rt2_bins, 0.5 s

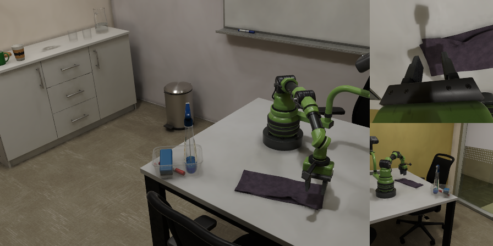R 326 321 72, 7 2 -100, 26 -97 0, 43. Camera 1471 820 960, -64 -62 -46, -67 74 -6

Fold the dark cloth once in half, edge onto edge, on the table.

0 128 128 128 127 129 128 187
